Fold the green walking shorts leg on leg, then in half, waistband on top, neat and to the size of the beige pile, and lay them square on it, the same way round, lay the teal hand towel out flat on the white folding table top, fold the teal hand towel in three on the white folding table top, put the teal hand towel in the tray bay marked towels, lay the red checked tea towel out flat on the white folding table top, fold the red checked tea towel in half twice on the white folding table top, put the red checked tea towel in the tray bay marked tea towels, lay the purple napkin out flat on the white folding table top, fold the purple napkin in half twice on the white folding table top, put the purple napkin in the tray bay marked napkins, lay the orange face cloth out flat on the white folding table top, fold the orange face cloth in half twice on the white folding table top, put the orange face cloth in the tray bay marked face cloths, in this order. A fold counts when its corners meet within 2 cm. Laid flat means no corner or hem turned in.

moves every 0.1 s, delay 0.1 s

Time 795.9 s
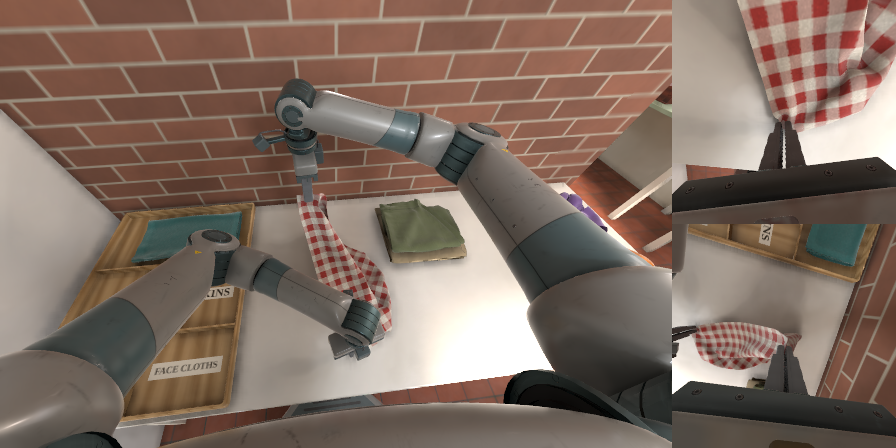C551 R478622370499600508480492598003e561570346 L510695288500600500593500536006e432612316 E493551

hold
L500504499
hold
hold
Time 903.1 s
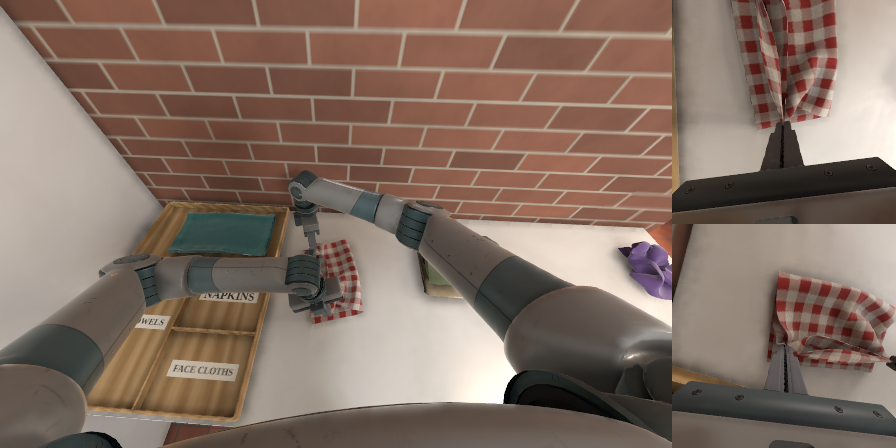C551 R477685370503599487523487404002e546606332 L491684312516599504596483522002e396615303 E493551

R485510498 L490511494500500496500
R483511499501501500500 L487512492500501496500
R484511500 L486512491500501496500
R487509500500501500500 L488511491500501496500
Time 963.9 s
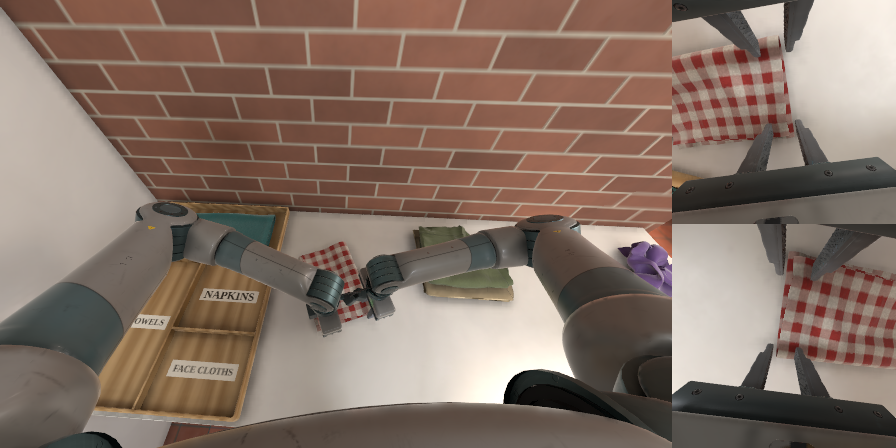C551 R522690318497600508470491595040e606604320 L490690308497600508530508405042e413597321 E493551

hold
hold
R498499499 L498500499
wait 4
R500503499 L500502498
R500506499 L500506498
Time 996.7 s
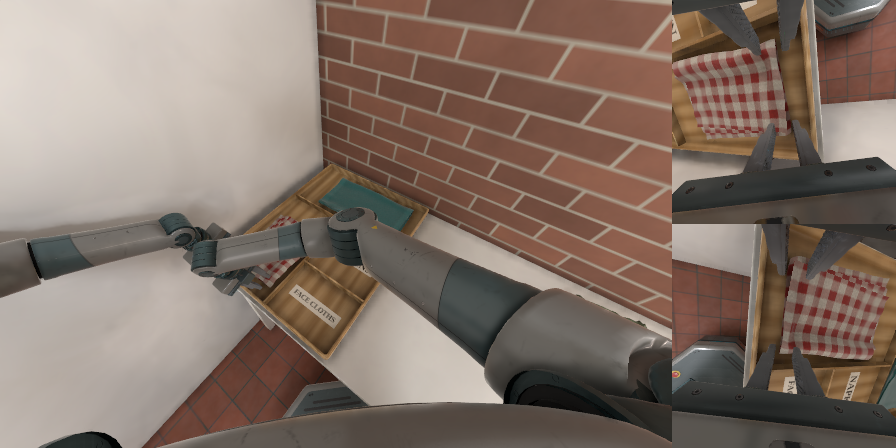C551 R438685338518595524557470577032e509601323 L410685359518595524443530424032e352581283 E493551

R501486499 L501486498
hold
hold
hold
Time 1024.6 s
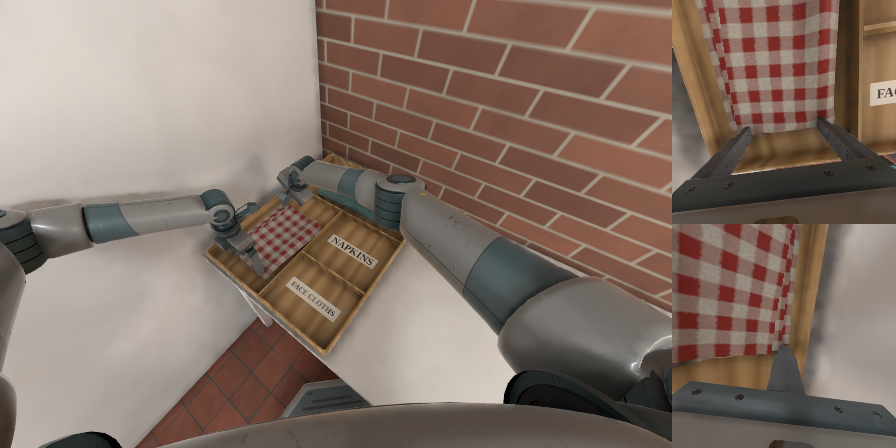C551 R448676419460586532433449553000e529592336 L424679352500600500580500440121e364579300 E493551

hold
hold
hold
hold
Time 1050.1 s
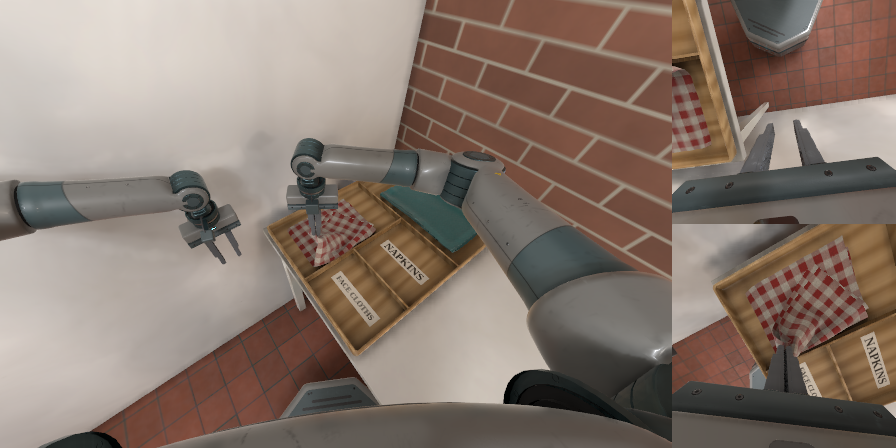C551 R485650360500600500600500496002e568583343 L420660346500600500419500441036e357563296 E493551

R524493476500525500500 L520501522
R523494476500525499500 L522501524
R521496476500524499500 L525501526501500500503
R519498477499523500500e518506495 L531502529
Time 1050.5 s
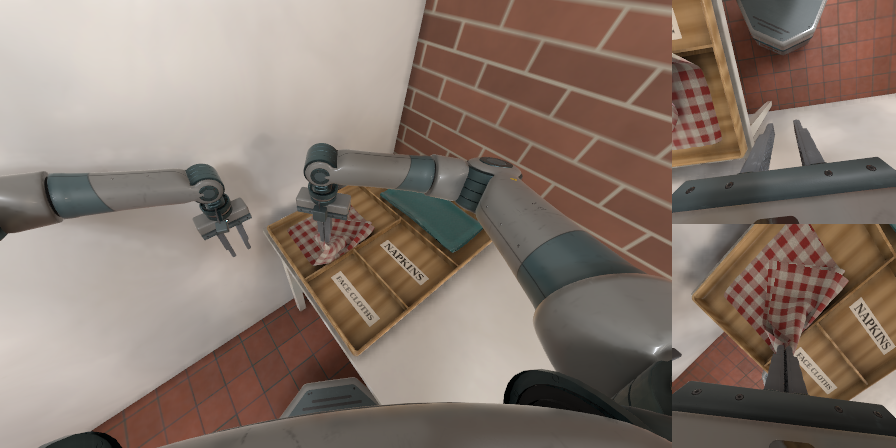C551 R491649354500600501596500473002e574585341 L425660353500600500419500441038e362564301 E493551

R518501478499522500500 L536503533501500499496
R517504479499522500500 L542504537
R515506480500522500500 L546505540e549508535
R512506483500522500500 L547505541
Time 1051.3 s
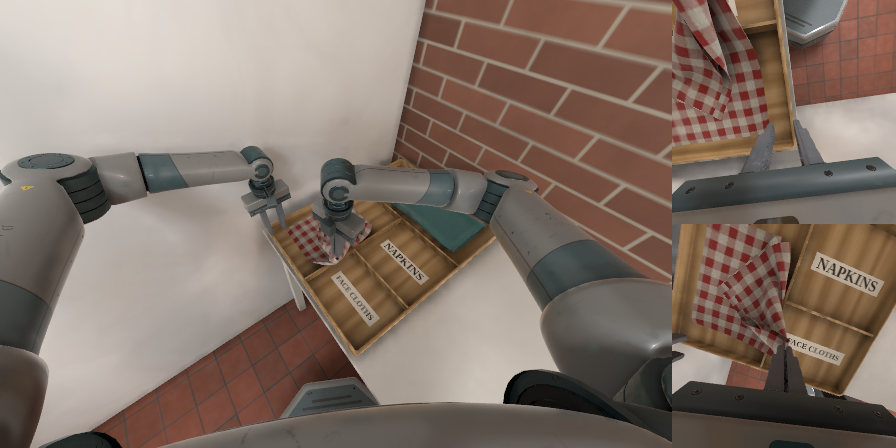C551 R499650343500600500573500432002e583590337 L450664376502600500419502441035e387568320 E493551

R503498494499509500500 L524521520502500499500
L515515513502500499495
hold
R500499498500501500500
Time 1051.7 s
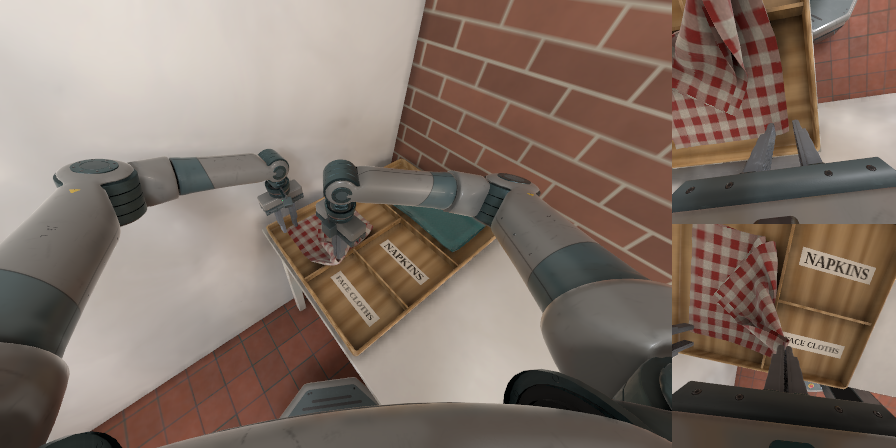C551 R500650341500600499566500425002e584591336 L457670382503600501419503441033e398574324 E493551

hold
hold
hold
hold
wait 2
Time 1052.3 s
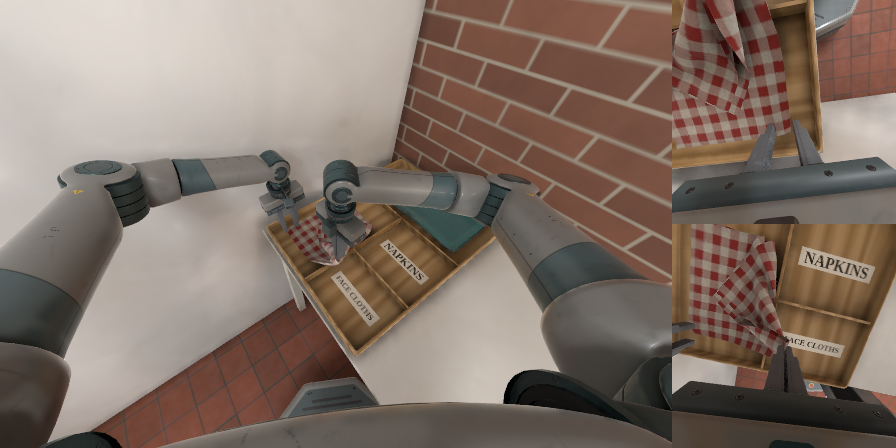C551 R500650341500600499566500425002e584591336 L458671382503600502419504441033e399574324 E493551

hold
R499499499 L498498499
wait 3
L500499498
hold
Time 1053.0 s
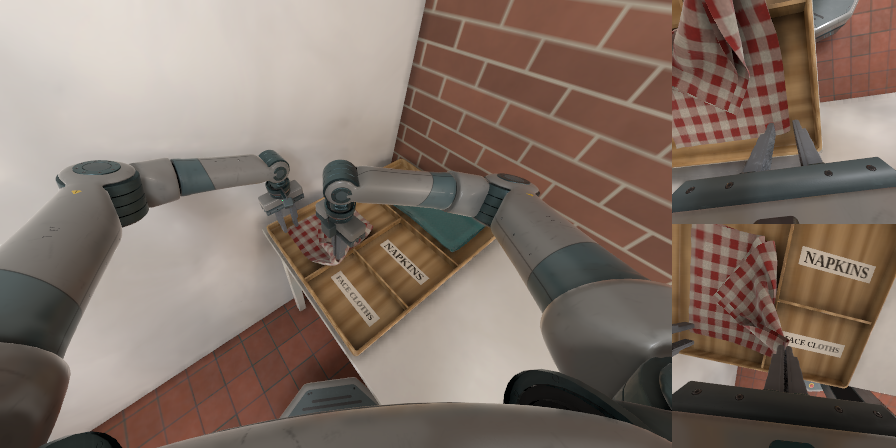C551 R500650341500600499566500425002e584591336 L457671382503600502419504441033e399574324 E493551

hold
L500504499500500500503
L500510499
L500518499500500500495
L500522499e510513500
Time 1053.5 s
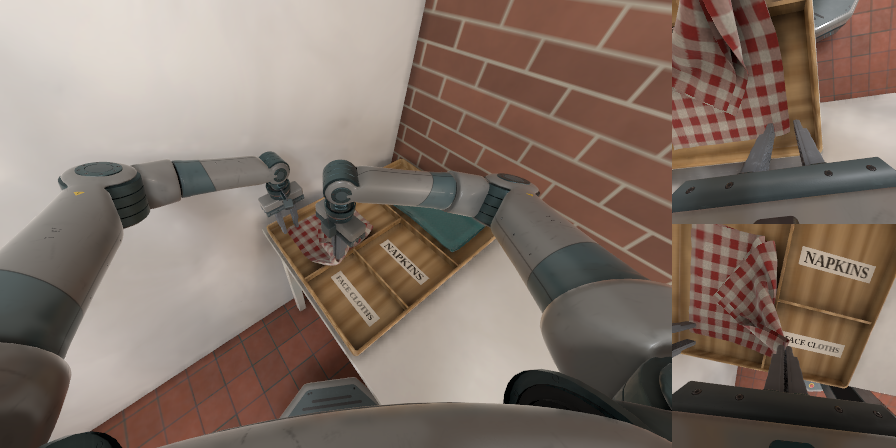C551 R500650341500600500566500425002e584591336 L457673382503600502419504441036e399575324 E493551

L499522499
L499517499
L500510499
L500505499
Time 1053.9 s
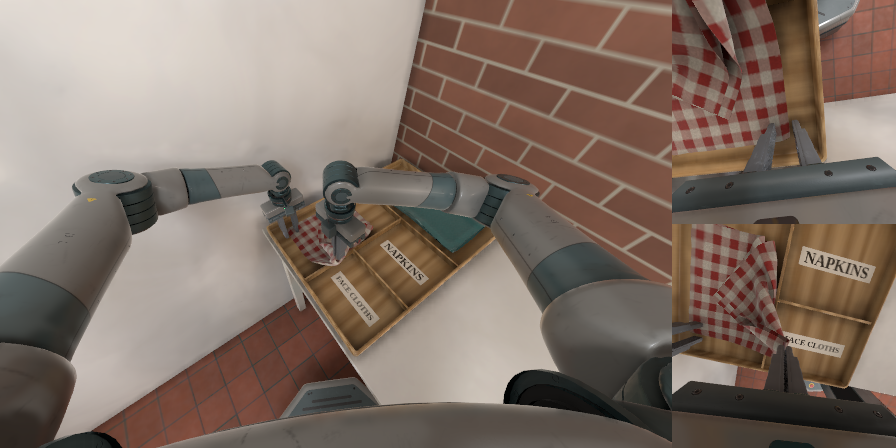C551 R500651341500600499566500425002e584592336 L457680383503600502419504441031e401580323 E493551

hold
hold
hold
L500502499500500500495
L501502500500500500490
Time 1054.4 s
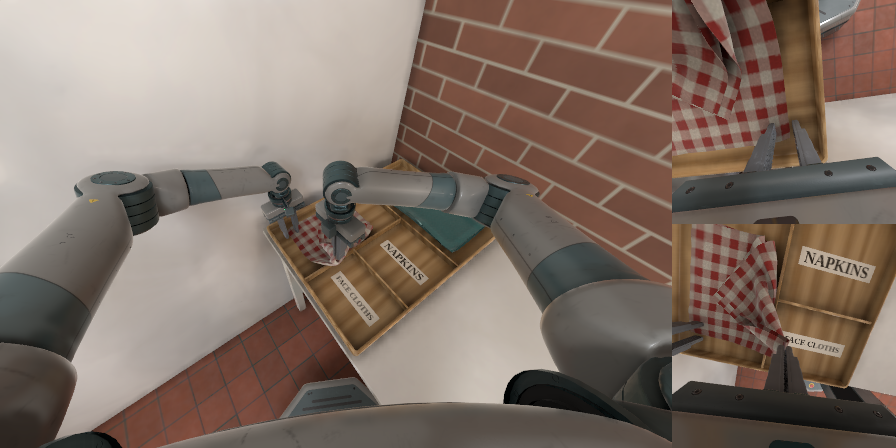C551 R500651341500600500566500425002e584592337 L457680383503600502419504441031e401580324 E493551

L502502501
L503502500500500500493
L503502500
L503502499499500500494
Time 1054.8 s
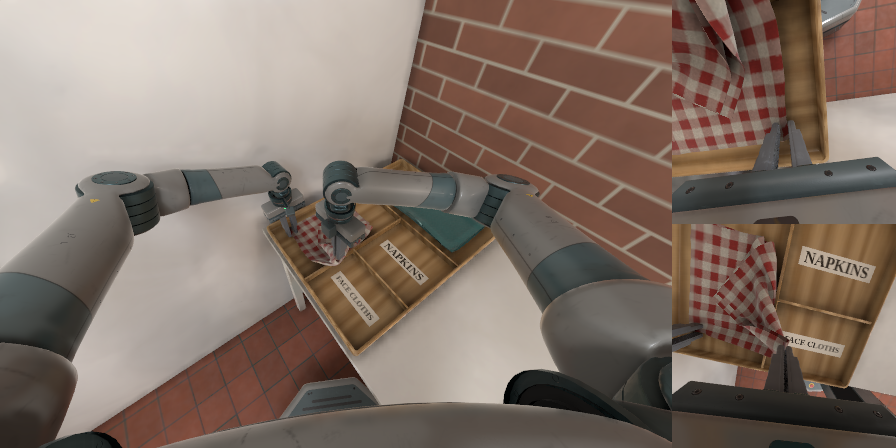C551 R500651341500600500566500425002e584592337 L457680384503600503419504441016e402580324 E493551

L504502500
L504502500499500500497
L504502500
L504501501
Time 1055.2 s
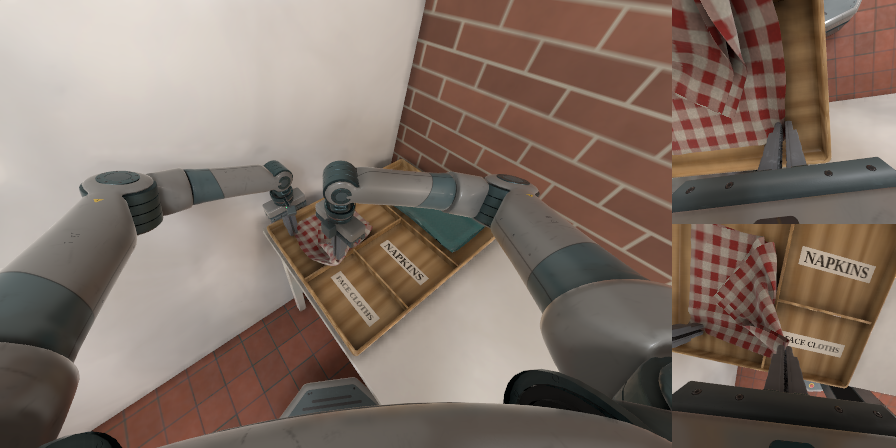C551 R500651341500600500566500425002e584592337 L458680384503600502420504441007e403580324 E493551

L504500501
L504499501
hold
hold
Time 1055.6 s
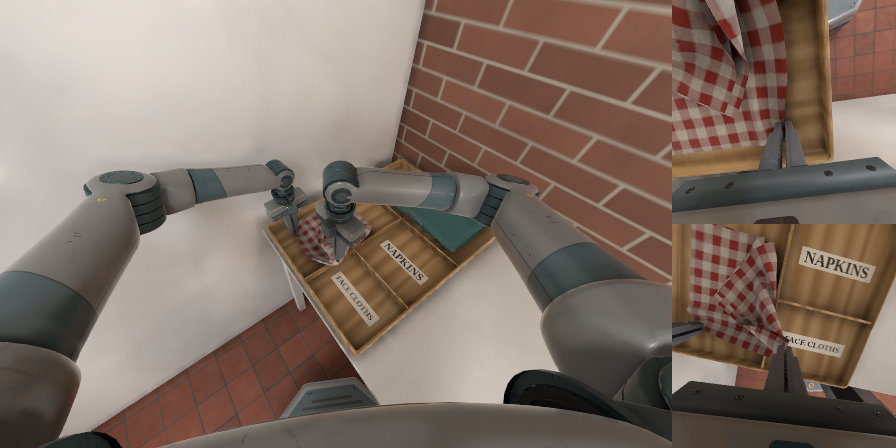C551 R500651341500600500566500425002e584592336 L459680385503600502420504441007e404580324 E493551

L501500499501500500495
hold
hold
hold
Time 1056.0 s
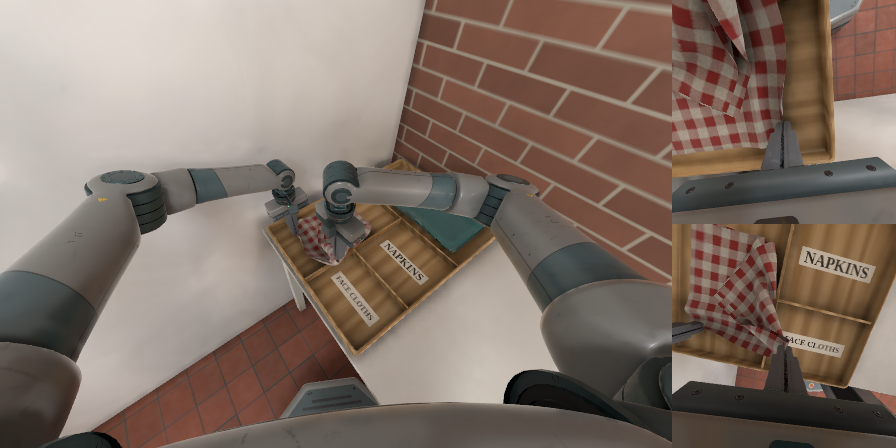C551 R500650341500600500566500425002e584591336 L459680385503600502420504441002e404580324 E493551

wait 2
L500493498
L500486497
L501477496499500501500
L501470495
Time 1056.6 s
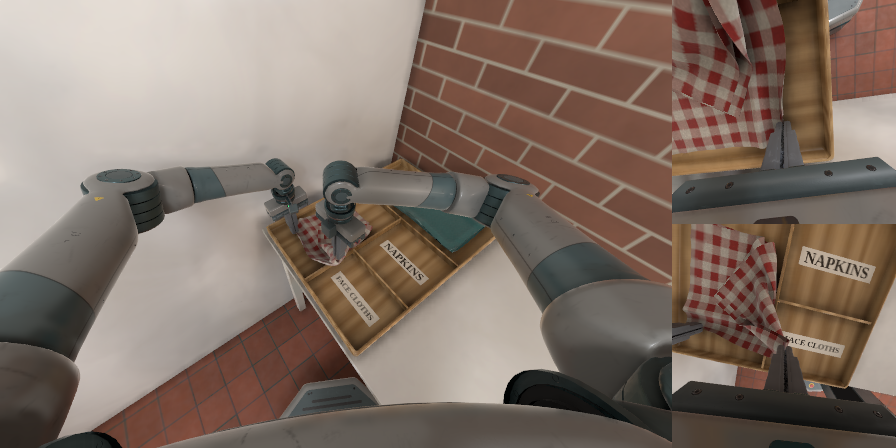C551 R500651341500600499566500425002e584591336 L459678384503600503420504441002e403579324 E493551

L502465494498500502500
L502463494e498477505
L501467493498500502500
L500473495
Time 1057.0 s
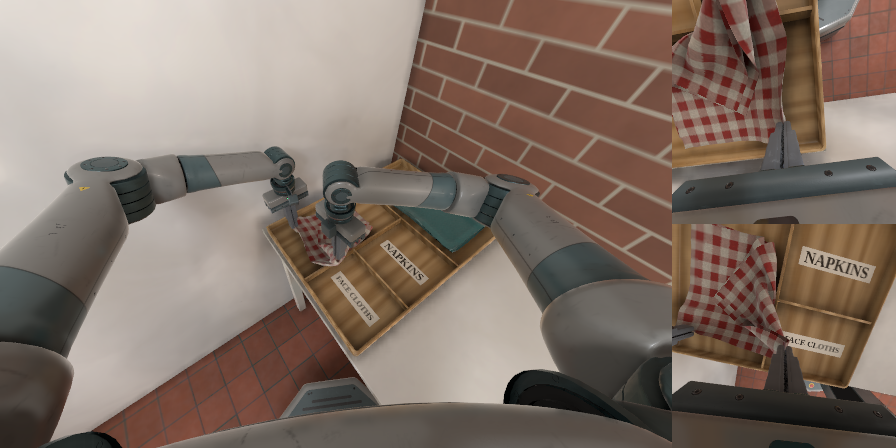C551 R500650341500600499566500425002e584591336 L460666383501600501420502441002e401571325 E493551

L500482496
hold
hold
hold
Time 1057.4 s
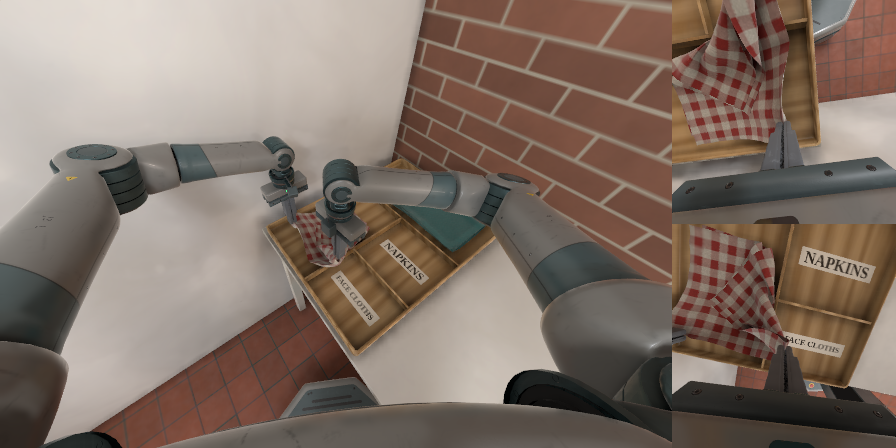C551 R500650341500600499566500425002e584591336 L460661382501600500420501441002e401568326 E493551

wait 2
R504494500500502500500 L499489496500498501500
R508488502500504500500 L498477492500495501500
R514481505501506500500 L497464489500491500500
R518476507500507500500e515483501 L497457485500489500500
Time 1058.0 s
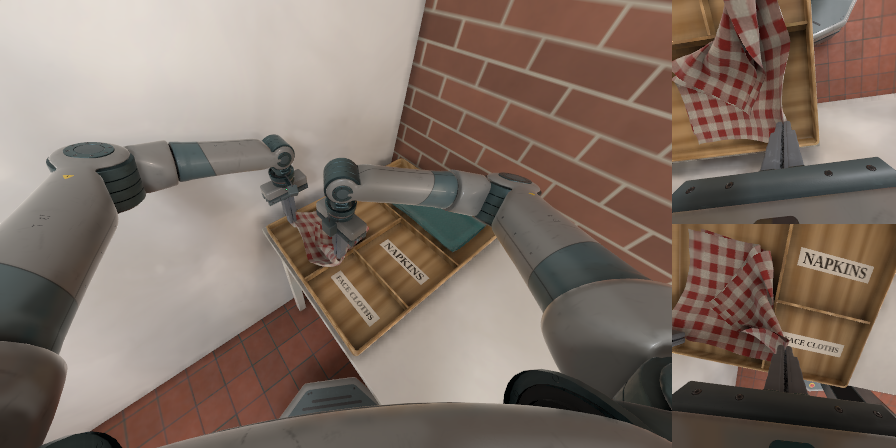C551 R501648341500600499565500424002e585590336 L460659381500600500421500439002e400566325 E493551

R520472509500508500500 L496454484500487500500
R521469511500508500500 L496454482499486500500
R522469512500509499500 L495456482499483500500e486474495
R523469513500511499500 L493458481499481500500
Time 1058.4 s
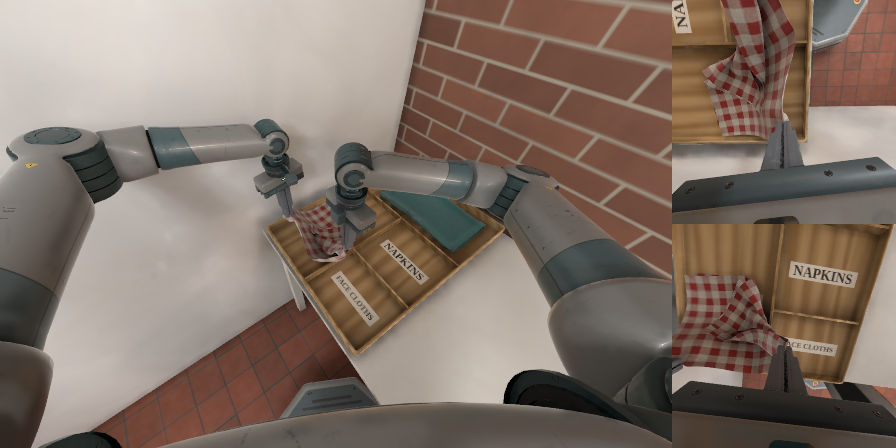C551 R507640345500600500558500418002e591584337 L459644377500600501431501428002e393557324 E493551

R522468514500512499500e517477500 L492459479499479500500
R522469514500513500500e519469501 L491462478499478500500
R521468513500513500500e519468501 L490464477500478500500
R522469513500513500500e519472499 L488466477500478500500
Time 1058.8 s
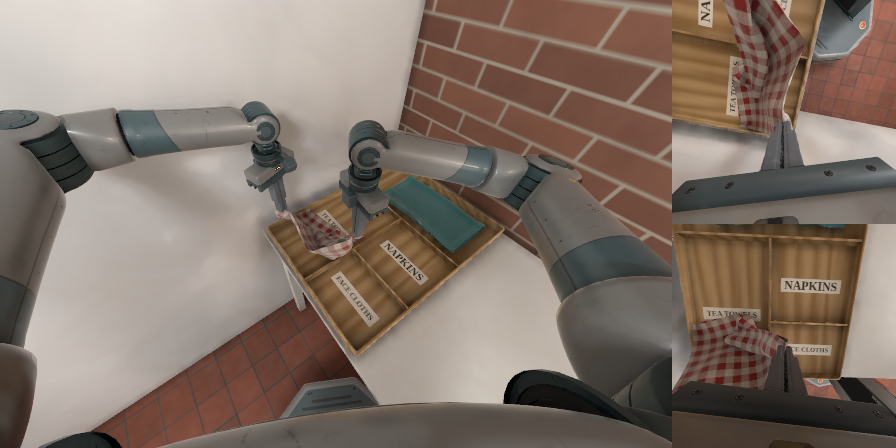C551 R513632349500600500549500413002e596579337 L457634371500600501446501416002e388552322 E493551

R521471513500512500500e517478497 L488468478500478500500
R520472513500512500500e514481497 L489470479499477500500
R519474513500512500500e514477497 L490472479499477500500
R518475513500512500500e513473498 L492473479499477500500
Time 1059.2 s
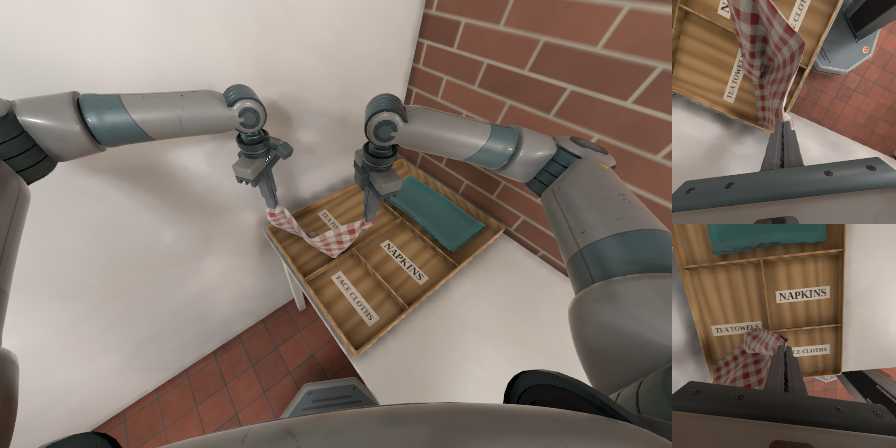C551 R520623353500600500536500407002e602570336 L453624365500600501468501405002e382545318 E493551

R517476512500511500500e511474498 L492474478499478500500
R516477511500511500500e511479497 L492475477499478500500
R514480509500510500500 L494478479500481500500
R511484507500508500500 L496483483500485500500
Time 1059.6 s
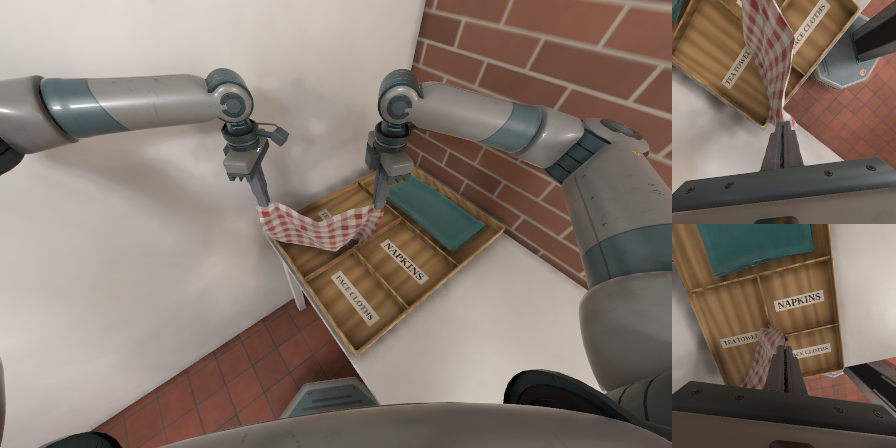C551 R525615358500600500525500403002e606562335 L451615358500600500492501400002e378540314 E493551

R507490504 L498489489500490500500
hold
hold
hold
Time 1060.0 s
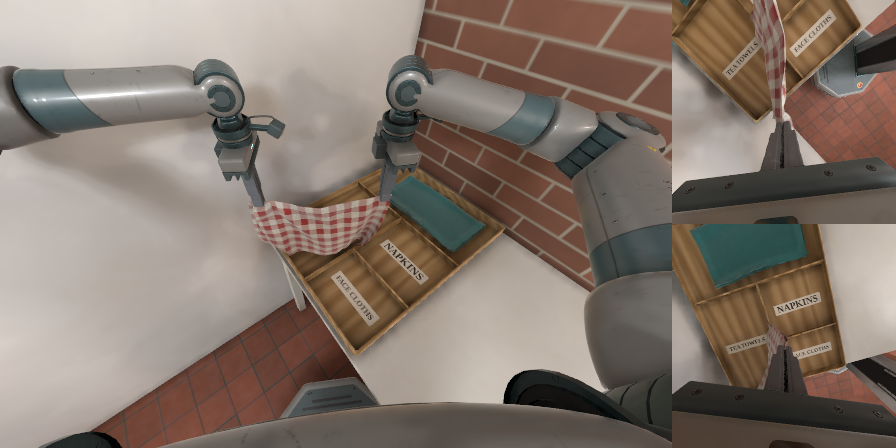C551 R528611360500600499518500402002e608559334 L450611355500600501505501400002e375538313 E493551

hold
hold
hold
R500497499 L500497499e502496501
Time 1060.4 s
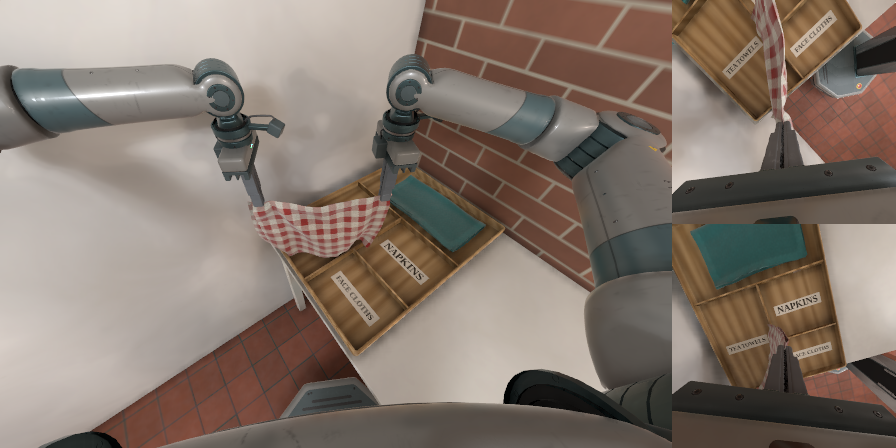C551 R528611360500600499518500402002e608559334 L450611354500600500506500400002e375537312 E493551

R500491499e498493501 L500491499e502490502
R500482499e498484501 L500482499e502482502
R500473498e498475501 L500472499500500500500e502474502
R500467498e498469501 L500467498e502470501
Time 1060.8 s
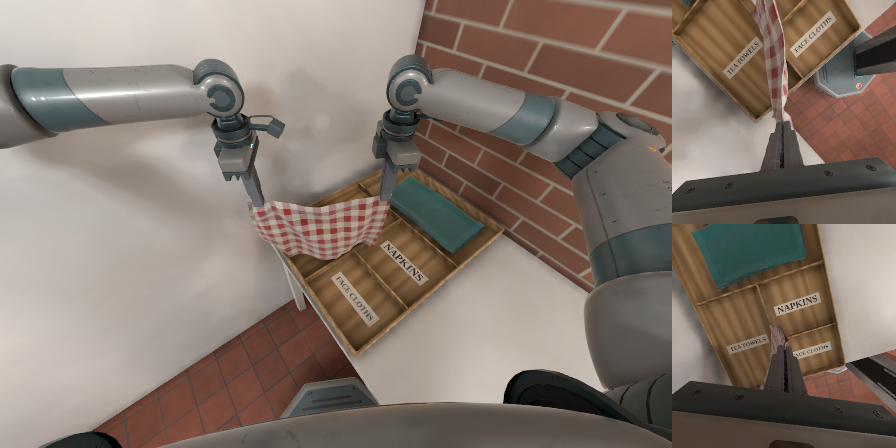C551 R528612360500600499518499402002e608560334 L450611354500600500506500400002e376537312 E493551

R500466498e498469501 L500465498e502470501
R500469499e498471501 L500469498e502472501
R500478499e498478501 L500477499e502478502
R500487499
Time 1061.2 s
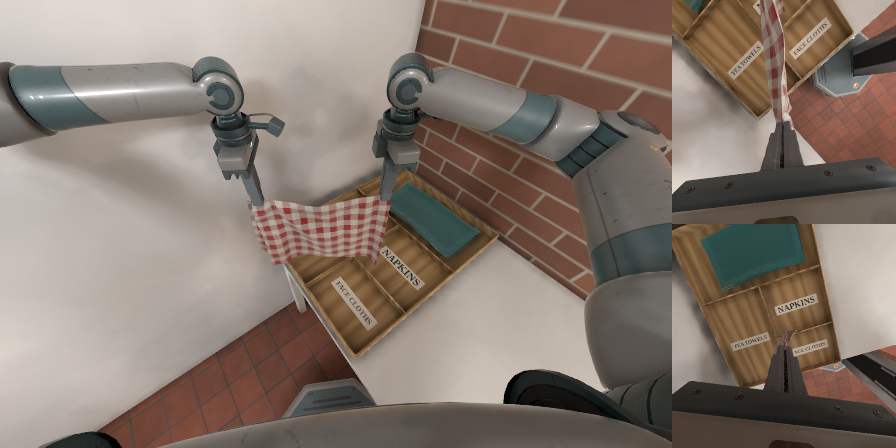C551 R528611360500600500518500402002e608559334 L450610354500600500506500400002e376536312 E493551

hold
hold
hold
hold
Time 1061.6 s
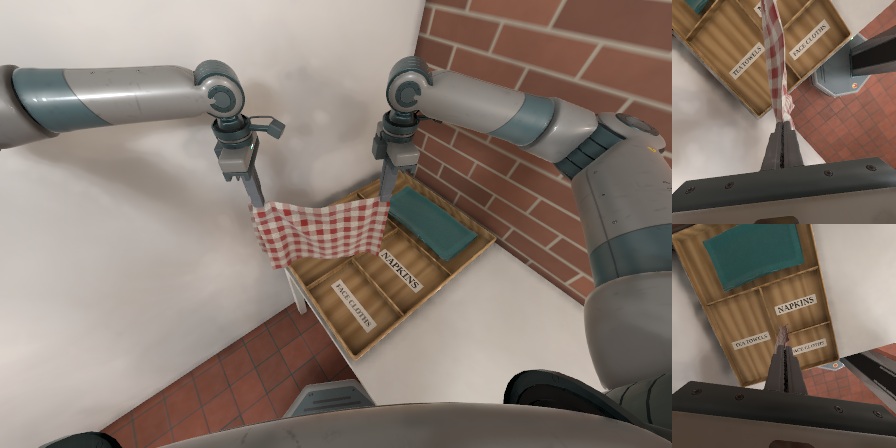C551 R528612360500600499518499402002e608560334 L450611354500600500506500400002e376537312 E493551

hold
hold
hold
hold
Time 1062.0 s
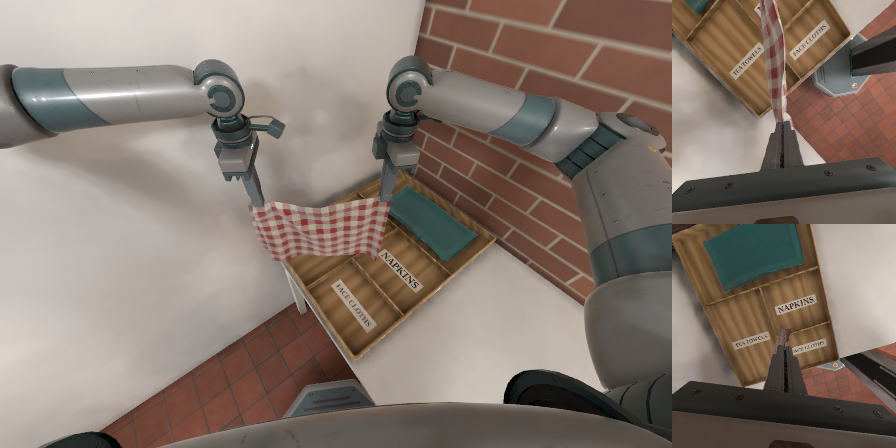C551 R528612360500600499518500402002e608560334 L450611354500600500506500400002e376537312 E493551

hold
hold
hold
hold
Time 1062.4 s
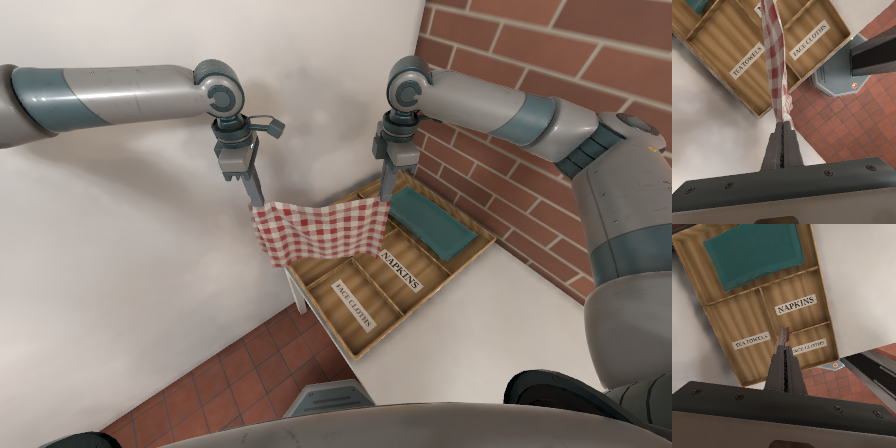C551 R528612360500600499518500402002e608560334 L450611354500600500506500400002e376537312 E493551

hold
hold
hold
hold
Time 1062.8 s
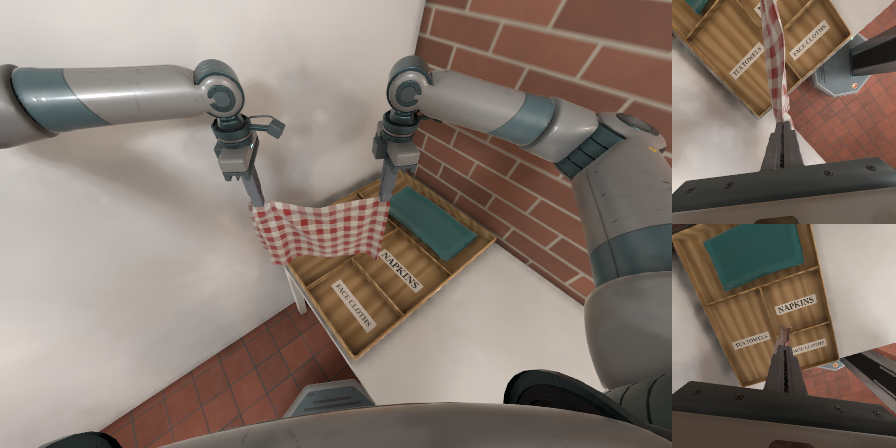C551 R528612360500600499518500402002e608560334 L450611354500600500506500400002e376537312 E493551

B500500498
B498500492
B496501483
B494502473
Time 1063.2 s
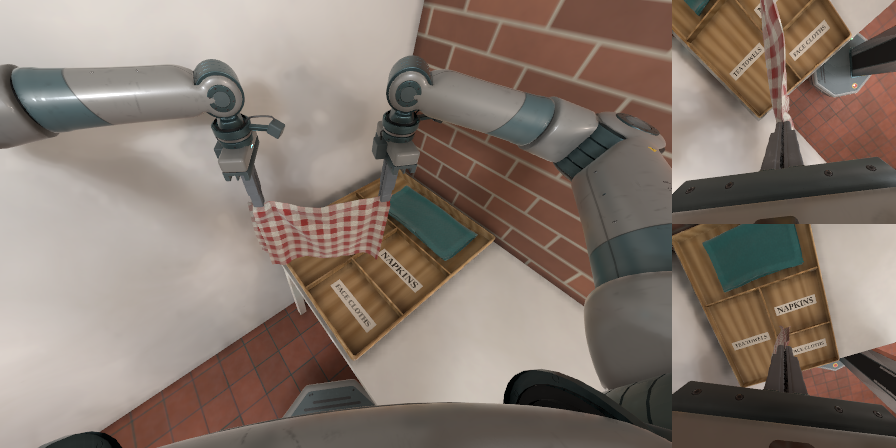C551 R528612360500600499518499402002e608560334 L450611354500600500506500400002e376537312 E493551

B493502464
B491503456
B489503449
B488504441
